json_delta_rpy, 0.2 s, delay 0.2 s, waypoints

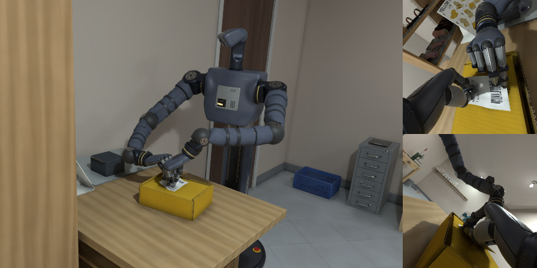R 567 -13 105, 4 78 -62, -17 62 77, 0, tips 15 40 124, 24 51 126, 7 51 124, -10 43 55, -22 42 51. L 639 19 102, -2 3 -100, -53 84 3, 0, tips 15 -44 123, 24 -49 125, 6 -48 124, -10 -43 56, -22 -42 51. Base. Camera 1723 668 661, -86 -43 -27, -46 88 7

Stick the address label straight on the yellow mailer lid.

{"right": {"position": {"x": -0.3, "y": 0.5, "z": 0.3}, "rotation": {"roll": -0.9, "pitch": 0.1, "yaw": 0.1}, "thumb": {"thumb_x": 0.5, "thumb_y": 11.3, "thumb_z": -4.2}, "index": {"index_x": -1.6, "index_y": -6.5, "index_z": -3.3}, "middle": {"middle_x": -1.4, "middle_y": -5.5, "middle_z": -3.3}, "ring": {"ring_x": -0.1, "ring_y": 0.2, "ring_z": -0.3}, "little": {"little_x": 0.7, "little_y": -0.8, "little_z": 0.7}}, "left": {"position": {"x": -14.9, "y": -5.4, "z": -9.7}, "rotation": {"roll": -0.1, "pitch": -0.1, "yaw": 0.3}, "thumb": {"thumb_x": 2.1, "thumb_y": -18.8, "thumb_z": -8.7}, "index": {"index_x": -3.4, "index_y": 8.9, "index_z": -4.1}, "middle": {"middle_x": -1.2, "middle_y": 8.5, "middle_z": -4.9}, "ring": {"ring_x": -0.4, "ring_y": 0.4, "ring_z": 0.0}, "little": {"little_x": 0.6, "little_y": 0.9, "little_z": 0.7}}, "base": {"forward": 0.0, "left": -0.1, "turn_left": 0.0}}
